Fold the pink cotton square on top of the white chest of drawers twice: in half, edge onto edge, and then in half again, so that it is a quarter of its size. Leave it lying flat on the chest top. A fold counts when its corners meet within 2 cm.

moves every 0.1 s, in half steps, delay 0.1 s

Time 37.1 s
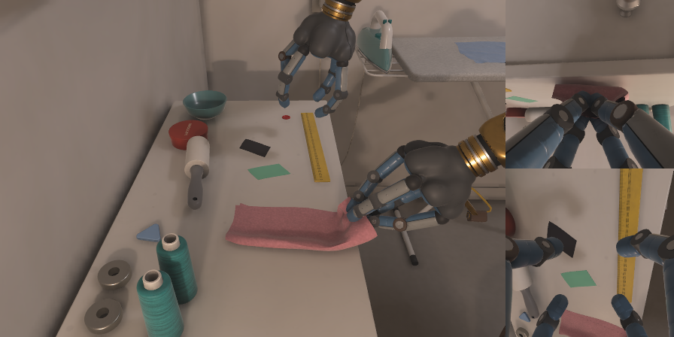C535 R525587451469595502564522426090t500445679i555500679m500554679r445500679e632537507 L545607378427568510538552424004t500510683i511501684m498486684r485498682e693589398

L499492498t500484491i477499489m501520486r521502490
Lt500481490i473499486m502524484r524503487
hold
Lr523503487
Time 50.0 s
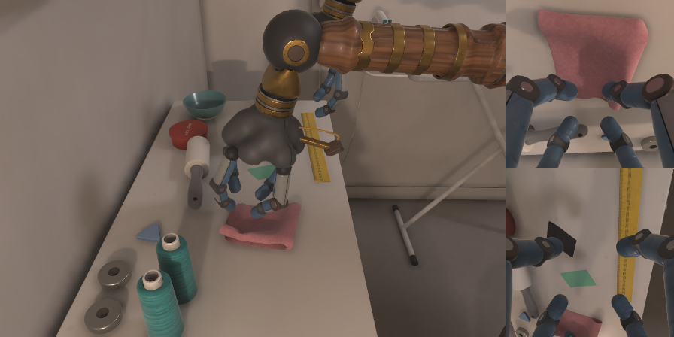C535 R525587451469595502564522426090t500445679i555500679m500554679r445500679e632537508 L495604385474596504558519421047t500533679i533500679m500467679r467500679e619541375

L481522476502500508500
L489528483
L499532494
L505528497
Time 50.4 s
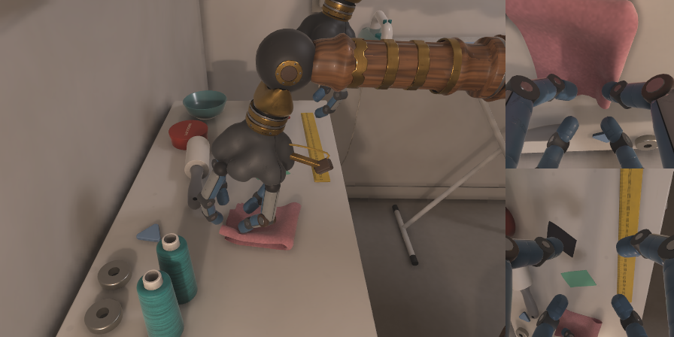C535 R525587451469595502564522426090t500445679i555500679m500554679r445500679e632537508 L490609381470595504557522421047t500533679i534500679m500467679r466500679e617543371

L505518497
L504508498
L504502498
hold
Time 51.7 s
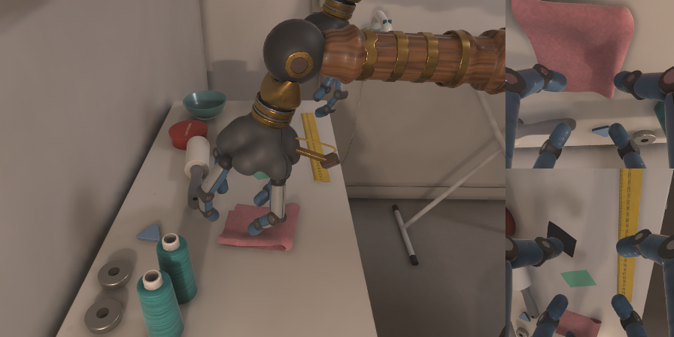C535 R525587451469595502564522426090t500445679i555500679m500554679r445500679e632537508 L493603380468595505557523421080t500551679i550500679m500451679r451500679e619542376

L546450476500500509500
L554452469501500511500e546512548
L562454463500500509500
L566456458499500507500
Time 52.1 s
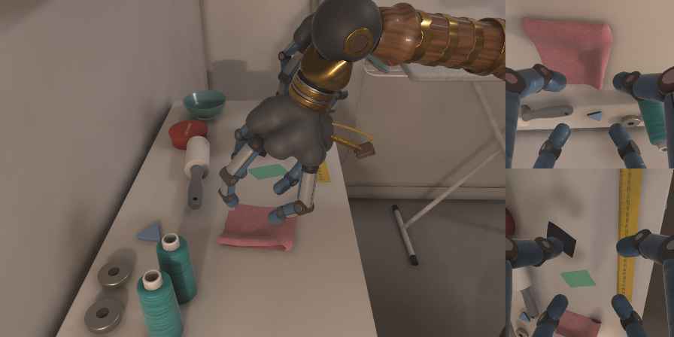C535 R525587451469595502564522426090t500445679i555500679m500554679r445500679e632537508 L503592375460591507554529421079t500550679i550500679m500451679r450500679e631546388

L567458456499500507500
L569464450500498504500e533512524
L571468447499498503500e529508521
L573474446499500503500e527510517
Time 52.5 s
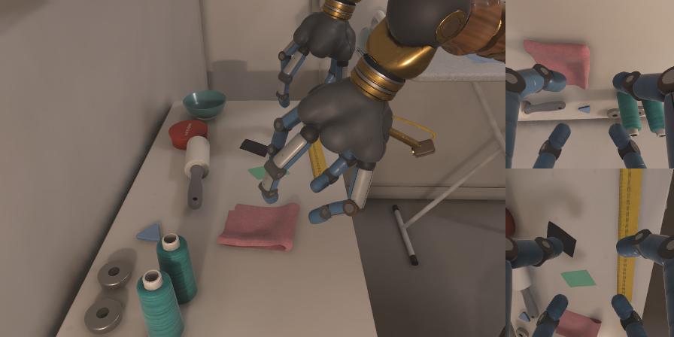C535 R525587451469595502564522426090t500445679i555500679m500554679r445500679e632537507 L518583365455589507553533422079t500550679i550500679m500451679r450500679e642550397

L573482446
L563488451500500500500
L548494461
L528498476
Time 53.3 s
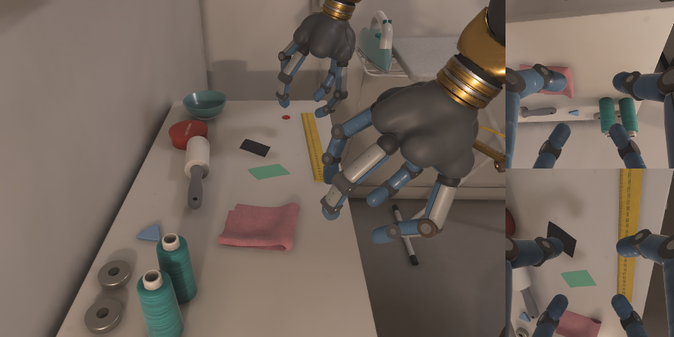C535 R525587451469595502564522426090t500445679i555500679m500554679r445500679e632537507 L534580352453588507552534421079t500550679i550500679m500451679r450500679e649554400

R498498496t500493500i507500500m500507500r493500500 L486500512512490498500t500494500i494500500m500506500r507500500
R494498497t500490500i510500500m500510500r490500500 L476504519519486497500t500488500i488500500m500512500r513500500e481468499
R491498496 L469506527522482495500t500488500i488500500m500512500r513500500e475462495
R491498496 L465508532524480494500t500488500i488500500m500512500r513500500e473466492
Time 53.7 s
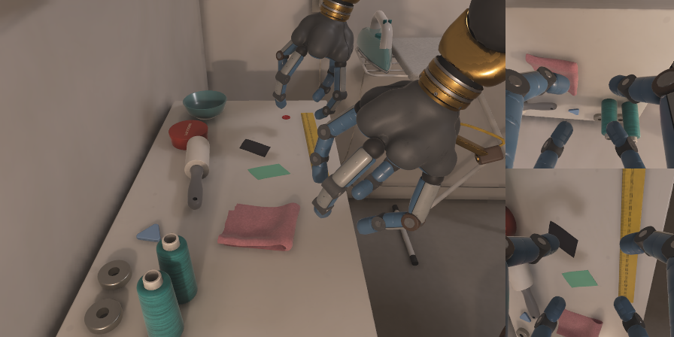C535 R524587450469595502564522426104t500438679i561500679m500561679r438500679e632537507 L530581356455588512560540430064t500542679i543500679m500458679r458500679e647550400

R494498497 L463512533524480494500t500488500i488500500m500512500r513500499e475468491
R494498497 L462516536524482494500t500488500i488500500m500512500r513500499
R492498497 L460516537524482494500t500489500i488500500m500512500r506500500
R492500497 L460522537525480491500t500495500i494500500m500506500r505500500
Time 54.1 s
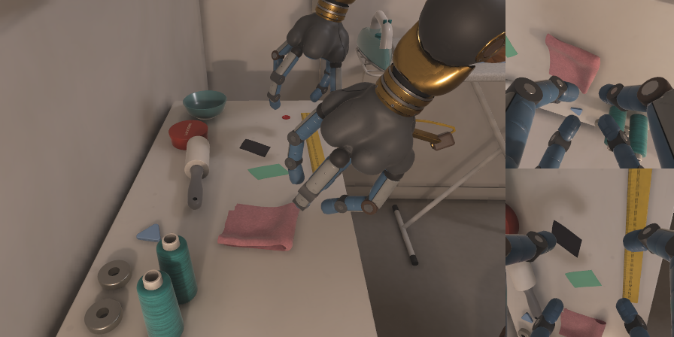C535 R522588450469595502564522426109t500435679i564500679m500564679r435500679e630536505 L521584365457588522571547448036t500527679i529500679m500471679r473500679e642543399

R493498495 L457524538525480491500t500499500r501500500
R493498495 L454526542523482492500t500495497i492500496m500508496r510500496
R493498495 L453528543523482492500t500499500i498500500m500502500r502500500e465484473
R492498497 L452532546524482490500t500496498i494500497m500506497r506500497e460480467
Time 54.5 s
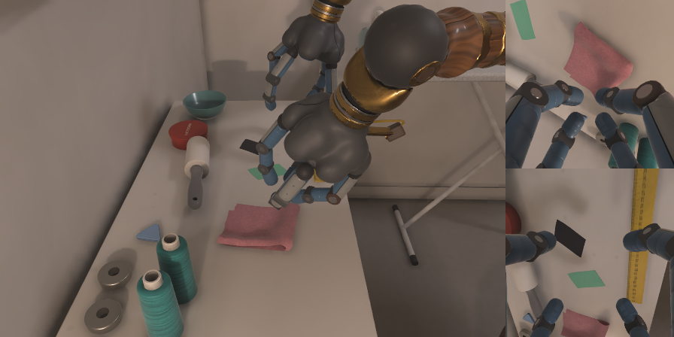C535 R519588450469595502564522426109t500435679i564500679m500564679r435500679e629536504 L510590375460586531581549469023t500522678i522500678m500479678r479500678e635539395

R492498497 L450534547524482490500t500493497i490500495m500510495r509500495
R493498495 L452534546520482492500t500501501i501500501m500498501r498500501
R493498495 L455536544519484492500
R494498497 L460534539517488493500
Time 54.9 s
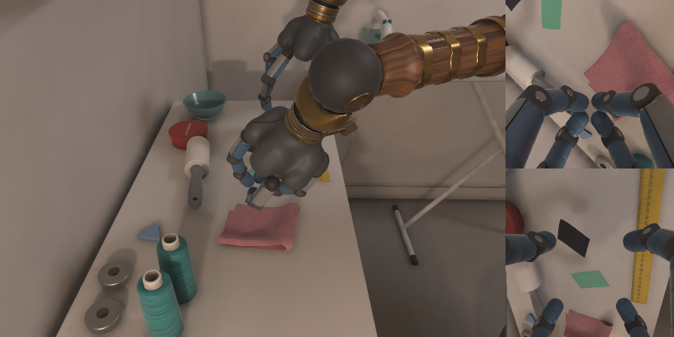C535 R517588449469595502564522426109t500435679i564500679m500564679r435500679e627536502 L499598386463584540589545488016t500519677i517500676m500483676r483500676e627535388

R494498497 L465534532515490494500r497500502
R493498495 L471532527512492496500
R493498495 L475528522510492497500
R495498498e490492489 L482520516508494498500
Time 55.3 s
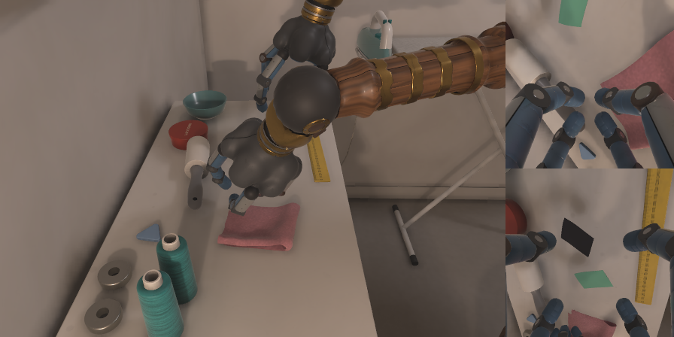C535 R515588449469595502564522426109t500435679i564500679m500564679r435500679e626536500 L491606395464582545591540499025t500522679i522500679m500478679r477500679e620537379

R497498499 L489512510
L497504504
R503498496 L502500499500500500500
hold
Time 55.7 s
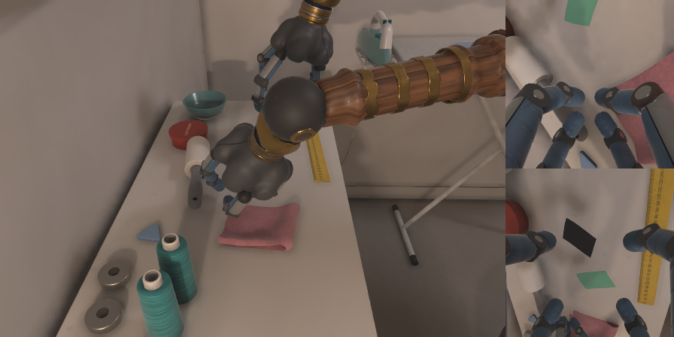C535 R514588449469595502564522426109t500435679i564500679m500564679r435500679e625535500 L488608397464581547592539502025t500522679i522500679m500478679r477500679e618538375

hold
L502504495503500501500
L502508495
L502512495501500502500
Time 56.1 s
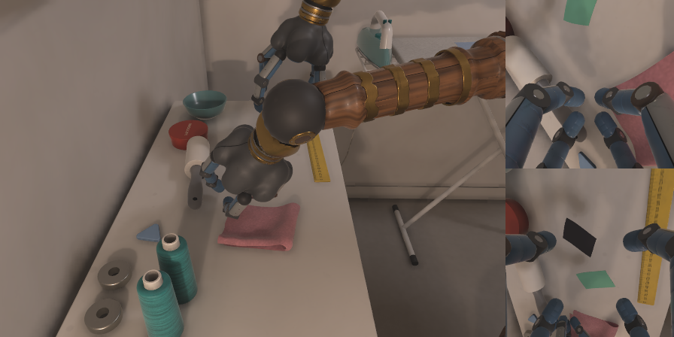C535 R514588449469595502564522426109t500435679i564500679m500564679r435500679e625535500 L488609397464581547592539503025t500522679i522500679m500478679r478500679e617538374

L500516496502500504500
L501518497e491508482
L503516496
L503510496
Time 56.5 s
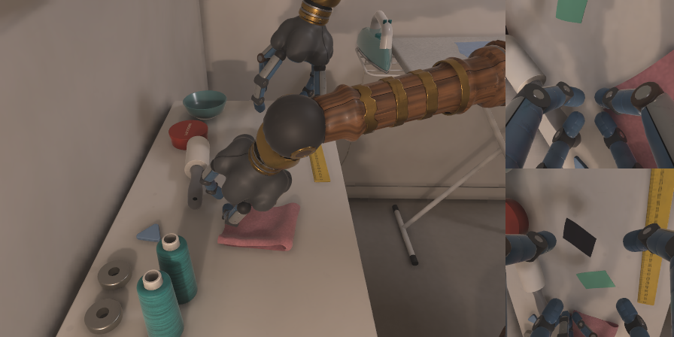C535 R514588449469595502564522426109t500435679i564500679m500564679r435500679e625535500 L488613397463580548591540503025t500522679i522500679m500478679r478500679e617540373

L504506495
L504506498
hold
L503504496t500503502r498501501
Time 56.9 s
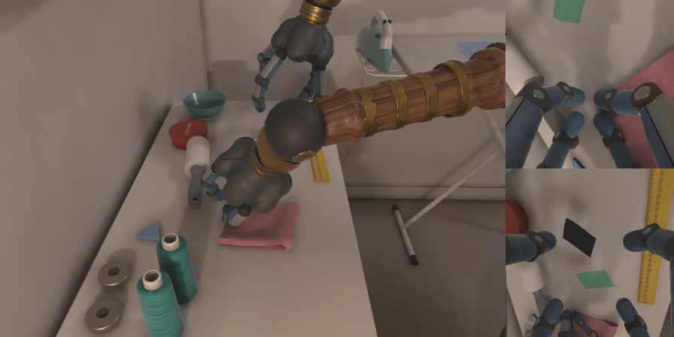C535 R514588449469595502564522426109t500435679i564500679m500564679r435500679e625535500 L488614396463580548591541503022t500520678i522500679m500478679r479499678e617541373

Lt500504502
Lt500501502i498500500m500502500r500501501
L505504497500506500500t500497499i492500496m500508496r507501497
L506504499500512500500t500490495i482500490m500518490r516501491
L506504499502514499500t500483490i472500483m500528483r527501483
L505502497502516499500t500482489i474500482m500526482r526500482
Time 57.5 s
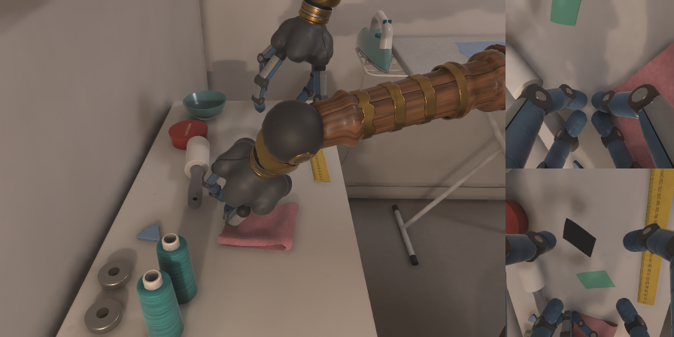C535 R514588449469595502564522426109t500435679i564500679m500564679r435500679e625535500 L488615397465580550591540499011t500515676i515500675m500485675r486500676e616541371

L506498499502518499500i479499485m500522485
L506496499502518499500t500504504i506499506m500494506r494499506
L506498499501522497500
L505500497501524497500t500502504i505499505m500496505r495500505
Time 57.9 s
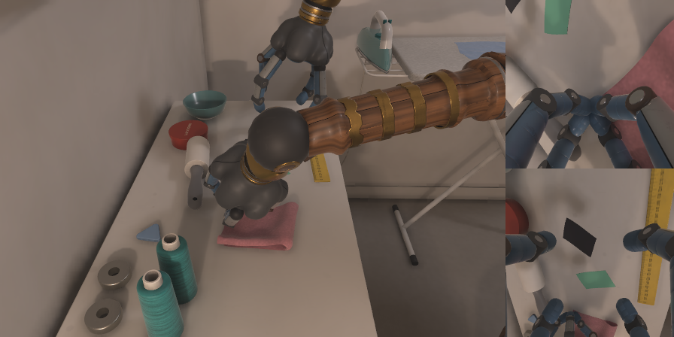C535 R514588449469595502564522426109t500435679i564500679m500564679r435500679e625535500 L489615397473580554591540487003t500512675i510501673m500489674r490500673e612541364

L506502495500514500500t500503502i501500501m500499501r498500501
Lt500494496i486500492m500514492r512501493
Lt500485491i474500483m500526483r524501485
R502498499 L506502499t500484490i473500482m500527482r526501483
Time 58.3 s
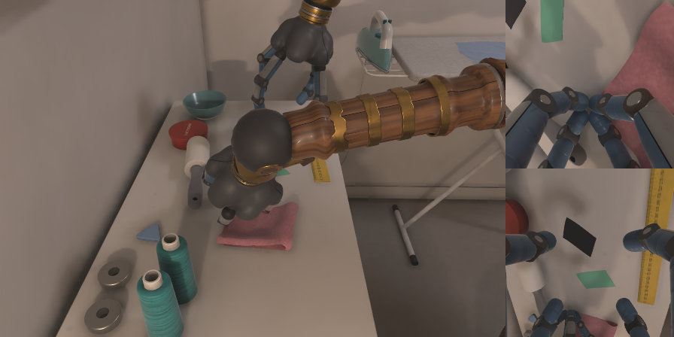C535 R514588449469595502564522426109t500435679i564500679m500564679r435500679e626535500 L489615397480580557589539477005t500511676i513500677m500487677r488499676e608540356

Lm500525482r524500483
Li476500484m500524484r523501484
L505494497t500488492i479500485m500522485r521501486
L505484497t500488493i480500486m500521486r520501487
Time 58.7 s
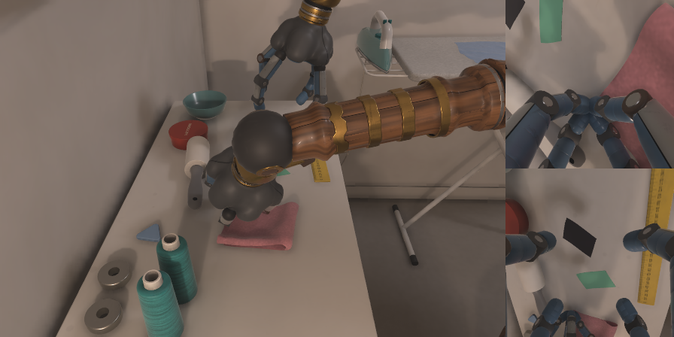C535 R514588449469595502564522426109t500435679i564500679m500564679r435500679e625535500 L489615397479580557589539477000t500509675i510500676m500489676r491499676e608541356

L504478500t500490494i482500488m500518488r517501489
L506476499t500497498i491500495m500509495r508501495
L507474496t500507502i505500501m500496501r494501501
L507470496t500510503i509500503m500491503r490500503
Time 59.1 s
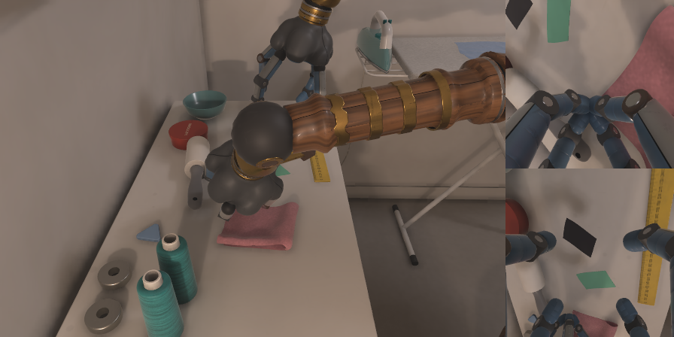C535 R514588449469595502564522426109t500435679i564500679m500564679r435500679e625535500 L489612397479580557589539477001t500510676i510500676m500489676r490500676e608539358

L509470495t500509502i510500502m500491502r490500502
L510472497t500507502i509500502m500491502r491500503
L508478498r495500501
Lt500502500
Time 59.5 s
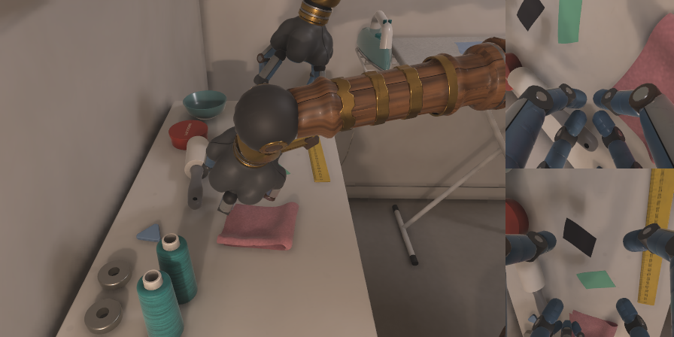C535 R514588449469595502564522426109t500435679i564500679m500564679r435500679e625535500 L490606397479580557589539478020t500520679i520500679m500480679r480500678e610537362

Li501500500
hold
hold
hold
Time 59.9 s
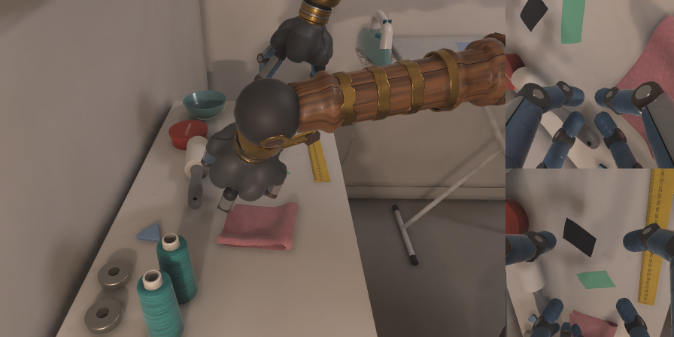C535 R514588449469595502564522426109t500435679i564500679m500564679r435500679e625535500 L490605397479580557589539477025t500522679i523500679m500477679r478500679e610536362

hold
L505496497
hold
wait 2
L503498496499494498500e490496485
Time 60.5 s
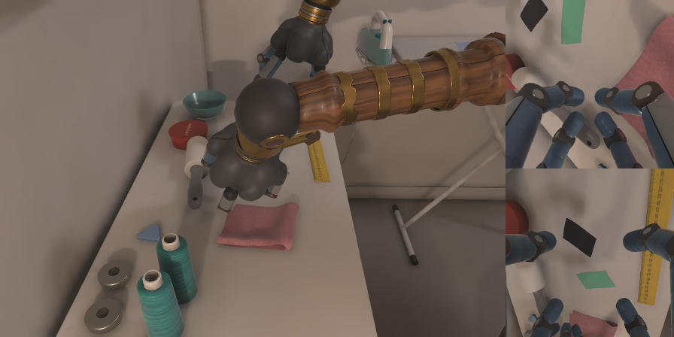C535 R514588449469595502564522426109t500435679i564500679m500564679r435500679e625535500 L491605397479580557589539477025t500522679i523500679m500477679r478500679e610536362

L502500495497486495500e496494493
L499500494495480494500
L498500492492474493500
L498502492492472493500
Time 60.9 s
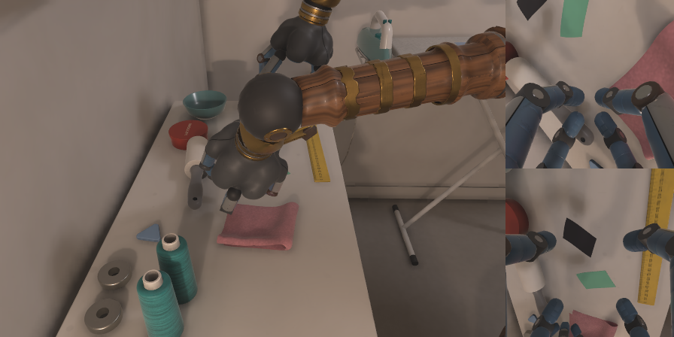C535 R514588449469595502564522426109t500435679i564500679m500564679r435500679e625534500 L490605396476582552593535487025t500522679i523500679m500477679r478500679e611535364

L498502492492472493500
L498502492493470495500
L498502492491470496500
L499502494492472497500
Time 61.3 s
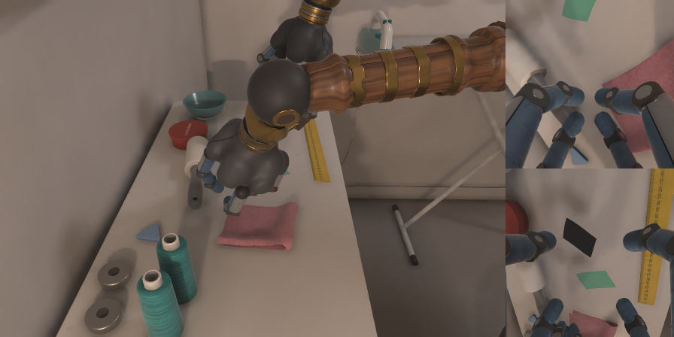C535 R514588449469595502564522426109t500435679i564500679m500564679r435500679e625534500 L488607394470586541595530507025t500522679i523500679m500477679r478500679e614535370

L497502490495470498500
L498504492495470498500
L496502493495470498500
L498500492496470500500
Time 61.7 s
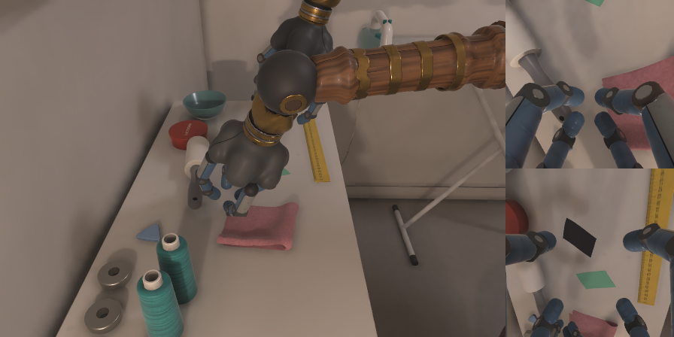C535 R514588449469595502564522426109t500435679i564500679m500564679r435500679e625534500 L487608393464589529592528527025t500522679i523500679m500477679r478500679e617537374

L498502492496470502500e503504505
L499504494496470502500
L498502492496470502500
L498502492496470505500
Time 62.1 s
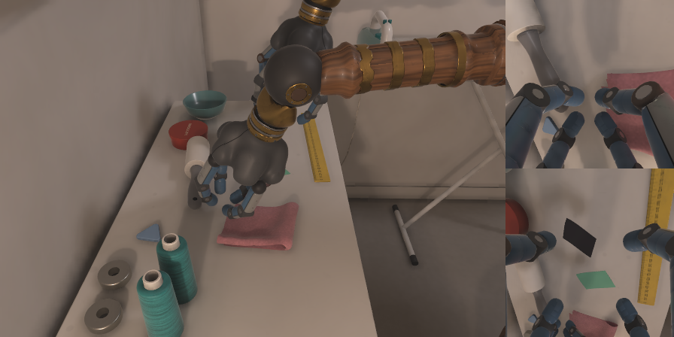C535 R514588449469595502564522426109t500435679i564500679m500564679r435500679e625535500 L485609391459589517583529547025t500522679i523500679m500477679r478500679e619538377

L498502492496472505500
L499502494497478504500
L499500494499484503500
L500498496499492503500
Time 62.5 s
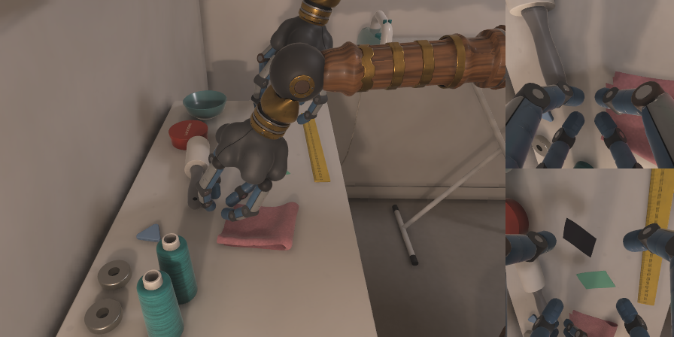C535 R514588449469595502564522426109t500435679i564500679m500564679r435500679e625535500 L484610390454589507572532561025t500522679i523500679m500477679r478500679e621541379

hold
hold
L505506497
L505514497
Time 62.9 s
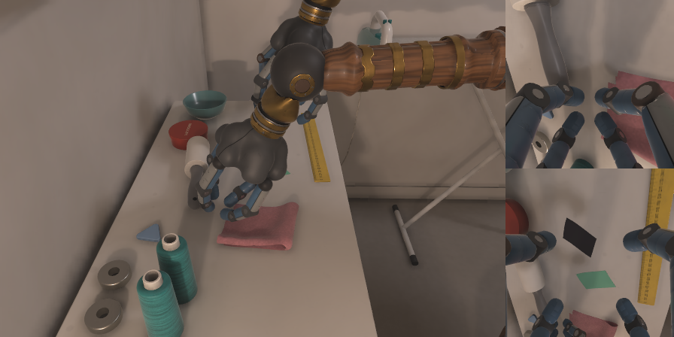C535 R514588449469595502564522426109t500435679i564500679m500564679r435500679e625535500 L483610389453588505570533563025t500522679i523500679m500477679r478500679e622541379

L504516498
L504512498
L504510498
L504506498
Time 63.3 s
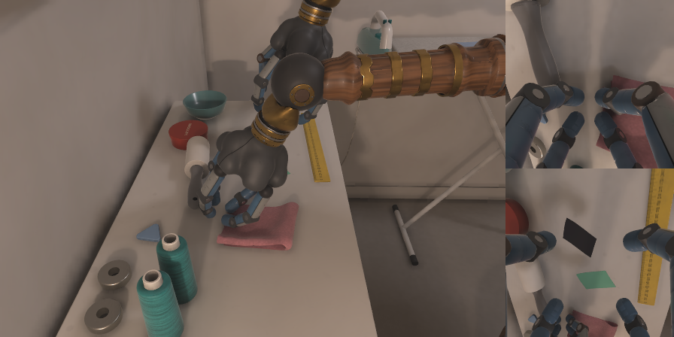C535 R514588449469595502564522426109t500435679i564500679m500564679r435500679e625535500 L484614389453588505570533563025t500522678i523500679m500477679r478500679e622543379

L504506500500502500500
L505504502500504500500t500502502
L505504502502504499500t500504502r498501501
L506504503502506499500
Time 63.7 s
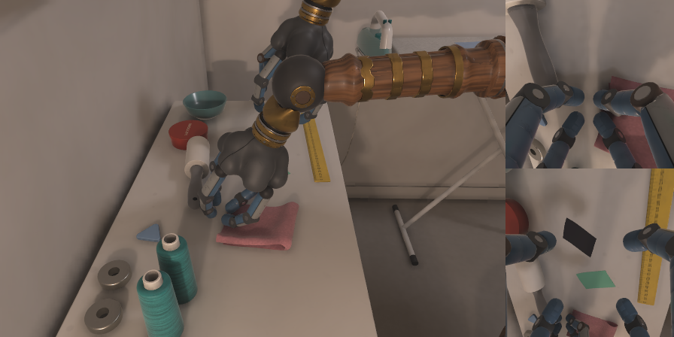C535 R514588449469595502564522426109t500435679i564500679m500564679r435500679e625535500 L484614390453588506572533561022t500519677i523500679m500477679r479499678e622544379

L507502505500506500500t500506503r497502502
L508502507500506500500t500507503
L508504507t500507503r496503502
L508504507500504500500t500507503
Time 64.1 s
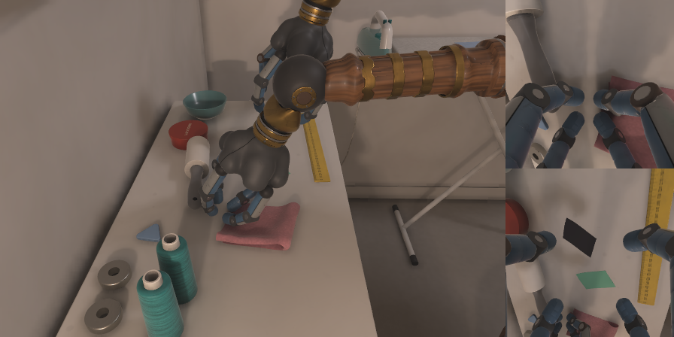C535 R514588449469595502564522426109t500435679i564500679m500564679r435500679e625535500 L485614391454588508574533558023t500520678i523500679m500477679r479499679e622543379

Lt500508503
L505504502502502499500r496503501
hold
Lt500508504
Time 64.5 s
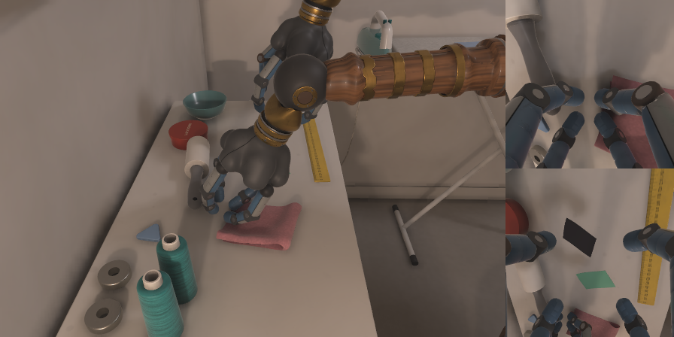C535 R514588449469595502564522426109t500435679i564500679m500564679r435500679e625535500 L485614392454588509575533557025t500522678i523500679m500477679r478500679e622543379

hold
L507496501
L505486502500502500500t500511504i503500500m500497500r494502502e493486495
L504476500495512503500t500516502i508500500m500492500r490500501
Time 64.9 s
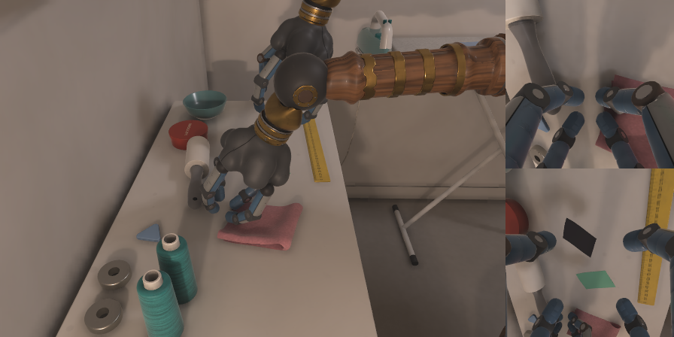C535 R514589449469595502564522426109t500435679i564500679m500564679r435500679e625535500 L485613392454588509575533557028t500524680i523500679m500477679r476502679e622543380

L504468498488522504500t500514501r494498500
L504476498488528502500t500501498r497498499
L504486503492530502500t500494498
L503492505496528502500t500493498
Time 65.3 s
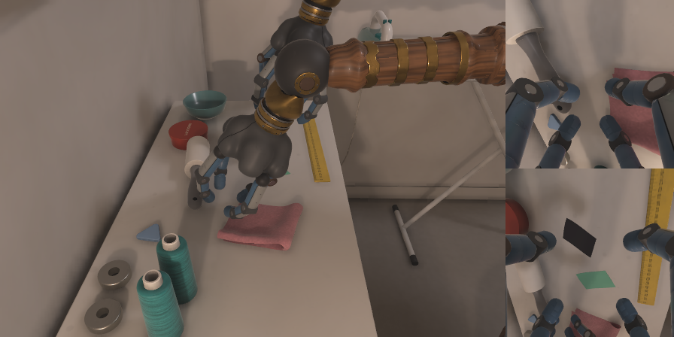C535 R514588449469595502564522426109t500435679i564500679m500564679r435500679e625535500 L485608393454588511583538540047t500537681i530500679m500470679r469500679e623540381

L505494509501528502500
L507496512505528502500
L507496517508528503500
L508496519512526501500
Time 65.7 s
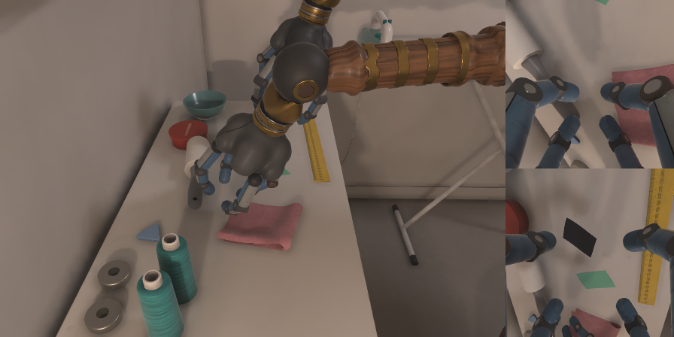C535 R514588449469595502564522426109t500435679i564500679m500564679r435500679e625535500 L486608396456587522589539522043t500532679i530500679m500469679r469500679e622540381

L508496519513524500500
L506498515513520502500
L505500509510514502500
L505498504
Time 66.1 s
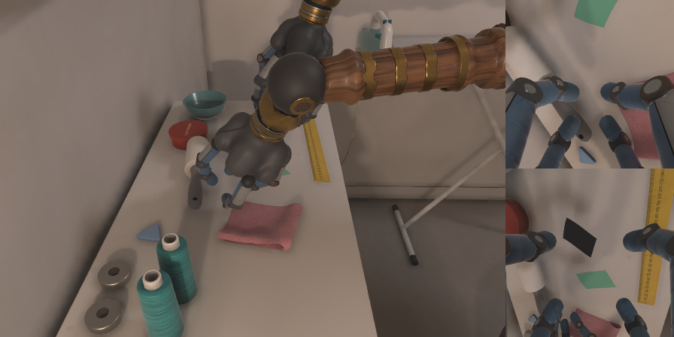C535 R514588449469595502564522426109t500435679i564500679m500564679r435500679e625535500 L487608401460584536592539510043t500532679i530500679m500469679r469500679e620539378

hold
hold
hold
L505510497502502499500t500498500i499500500m500501500r501500500
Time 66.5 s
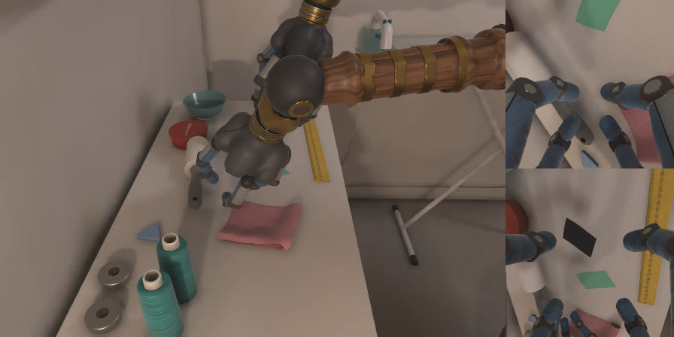C535 R514588449469595502564522426109t500435679i564500679m500564679r435500679e625535500 L487607402461584538592539509043t500532679i530500679m500469679r469500679e620539377

L507522496e488506481
L504524495501502502500
L504514498
L504512498
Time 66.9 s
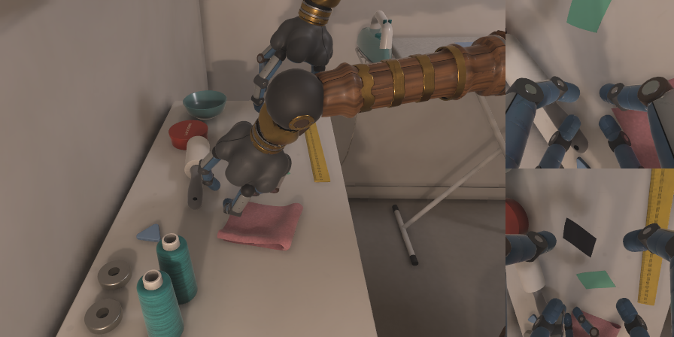C535 R514589449469595502564522426109t500435679i564500679m500564679r435500679e625535500 L487612401461584539592539508040t500530679i530500679m500470679r470500679e619540377

L504510498t500497500i497500500m500503500r503500500
L506508495500498500500t500496498i494500497m500507497r507500497
L506506495500496500500t500490495i483500492m500518492r516500492
L506506495500500500500t500483491i473500485m500528484r526500485
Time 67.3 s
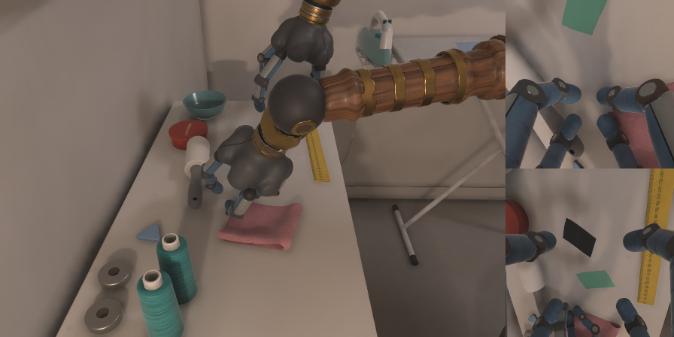C535 R514588449469595502564522426109t500435679i564500679m500564679r435500679e625535500 L488614401461584539592538509030t500524677i526500678m500474678r475500678e620541377

L505502497498504501500t500481490i471500483m500529482r528500483
L506498499500506500500i481500488m500519488r519500489
L509496500500508500500t500511507i514499509m500486509r485499509
L508498498500510500500t500508507i511499509m500489509r489499509
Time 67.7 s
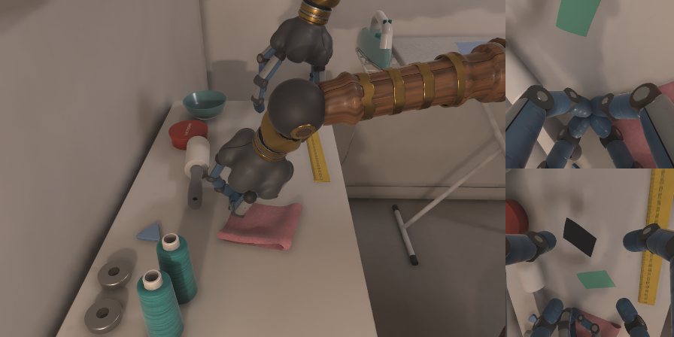C535 R514588449469595502564522426109t500435679i564500679m500564679r435500679e625535500 L489615401463584540592538506002t500512672i510501670m500490670r490501670e620542377

L506500499500510500500r490499508
Lt500499500i496500498m500504498r504500499
Lt500490494i480500488m500520488r519500489
Lt500494497i486500493m500514493r512500494
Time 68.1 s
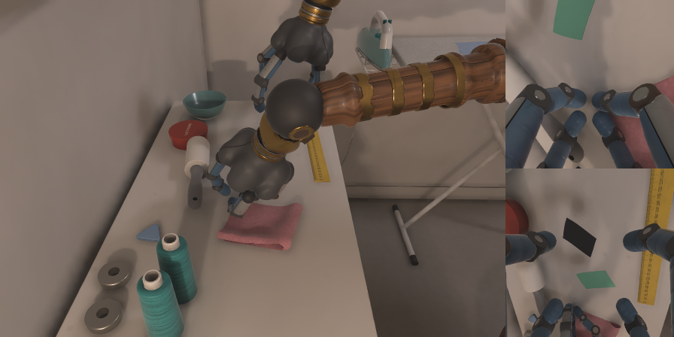C535 R514588449469595502564522426109t500435679i564500679m500564679r435500679e625535500 L489615402465584542592539501014t500517676i517500676m500483676r483500676e619542375

hold
Lt500496499i493499497m500507497r506499497
Lt500507504i509499505m500491505r491499505
L504492498
L504484498
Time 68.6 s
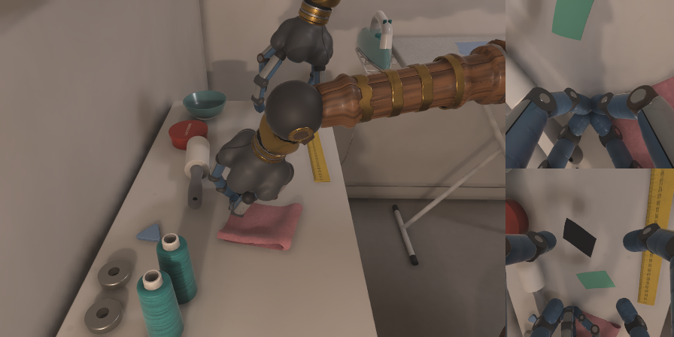C535 R514588449469595502564522426109t500435679i564500679m500564679r435500679e625535500 L489615402465584542592538501005t500514675i511501674m500489674r488500674e619542375

L504478498t500508502i507500502m500493502r493500502
L504472498t500504501
L503470496t500505501i506500501m500494501r495500501
L503470496t500502500m500496500
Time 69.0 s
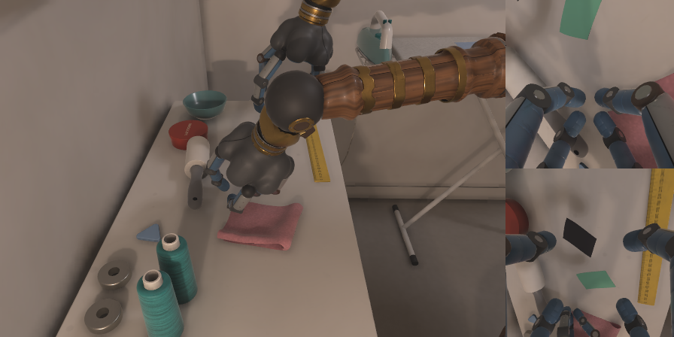C535 R514589449469595502564522426109t500435679i564500679m500564679r435500679e625535500 L490611402465584542592538501025t500523679i521500678m500479679r478500678e619540377

L504474498t500502500i503500500m500497500r497500500
L504480498
L504486498
hold
